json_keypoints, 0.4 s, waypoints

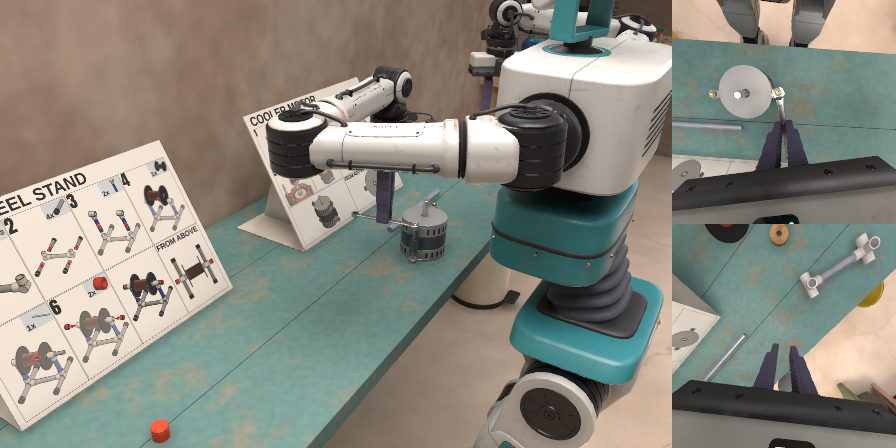R 331 -380 179, 0 -1 -100, -80 -60 0, 20. L 362 66 97, 0 1 -100, -25 97 1, 10. Base. Camera -172 991 618, 51 -73 -45, -82 -58 0
{"right": {"points": [330.6, -379.5, 298.6, 347.0, -368.0, 178.5, 314.7, -392.2, 178.6]}, "left": {"points": [361.9, 64.7, 216.7, 358.2, 80.0, 96.8, 365.5, 51.4, 96.6]}, "base": [0.0, 0.0, 0.000]}

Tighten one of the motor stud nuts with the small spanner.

{"right": {"points": [330.5, -379.8, 297.9, 346.9, -368.2, 177.9, 314.6, -392.4, 177.9]}, "left": {"points": [362.8, 46.2, 217.7, 364.0, 56.2, 97.7, 363.0, 36.3, 97.7]}}
